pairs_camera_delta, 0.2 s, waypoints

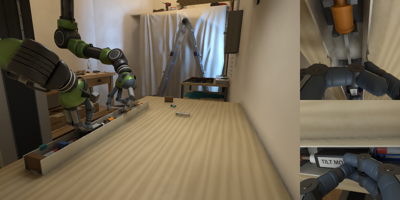R -195 81 526, 11 87 48, -36 49 -80, 0, tips 0 -1 142, 12 0 144, -12 0 144. L -122 32 701, -16 97 -20, 85 3 -52, 21, tips 0 26 145, 12 22 97, -12 -48 148. Base. Camera 246, 0 -97 -22

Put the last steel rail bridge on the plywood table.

R: position x=+1 y=+9 z=+2 rotation rx=-0.3 ry=+0.0 rz=+0.4 grip=+1 thumb thumb_x=+0 thumb_y=+18 thumb_z=-11 index index_x=+0 index_y=-13 index_z=-7 middle middle_x=+0 middle_y=-14 middle_z=-8 | L: position x=+0 y=+0 z=-1 rotation rx=+0.0 ry=+0.0 rz=+0.1 grip=-15 thumb thumb_x=+0 thumb_y=-16 thumb_z=-5 index index_x=+0 index_y=+0 index_z=+0 middle middle_x=+0 middle_y=+24 middle_z=-1 | base forward=+0 left=+0 turn_left=+0.0
